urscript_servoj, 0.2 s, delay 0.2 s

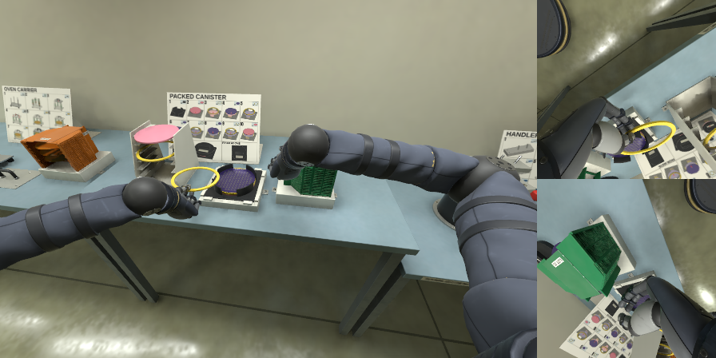R joints 87 50 -78 119 -131 83 71, 605 -212 222, 99 -5 -10, -10 1 -99, 7, tips 15 36 124, 24 58 125, 7 58 125, -10 40 66, -21 39 60. L joints 86 35 -93 105 -130 62 61, 641 69 120, 92 -33 -19, 18 -7 98, 0, tips 15 -39 124, 24 -53 125, 6 -54 125, -10 -42 56, -22 -41 51. Torso joints 652. Base. Head -17 38. Camera 133 -25 526, 75 -23 -62, -29 -96 0
servoj([1.5248, 0.8798, -1.3655, 2.0847, -2.2888, 1.4558, 1.2467]) # right
rq_move(236) # right
set_thumb([0.015, 0.036, 0.124]) # right
set_index([0.024, 0.058, 0.125]) # right
set_middle([0.007, 0.058, 0.125]) # right
set_ring([-0.010, 0.040, 0.066]) # right
set_little([-0.021, 0.039, 0.060]) # right
servoj([1.5090, 0.6056, -1.6207, 1.8301, -2.2674, 1.0787, 1.0664]) # left
rq_move(255) # left
set_thumb([0.015, -0.039, 0.124]) # left
set_index([0.024, -0.053, 0.125]) # left
set_middle([0.006, -0.054, 0.125]) # left
set_ring([-0.010, -0.042, 0.056]) # left
set_little([-0.022, -0.041, 0.051]) # left
set_torso([0.652])
set_base([0.000, 0.000, 0.0000])
set_head([-0.2984, 0.6640])

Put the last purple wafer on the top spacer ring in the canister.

servoj([1.4703, 1.3263, -1.3322, 2.1068, -2.0409, 0.9540, 0.6904]) # right
rq_move(234) # right
set_thumb([0.015, 0.035, 0.125]) # right
set_little([-0.021, 0.039, 0.059]) # right
servoj([1.5117, 0.4182, -1.6117, 1.6417, -2.1963, 1.0705, 0.9924]) # left
set_thumb([0.017, -0.055, 0.118]) # left
set_index([0.022, -0.045, 0.122]) # left
set_middle([0.006, -0.046, 0.121]) # left
set_little([-0.021, -0.041, 0.052]) # left
set_torso([0.656])
set_base([0.000, 0.000, -0.0003])
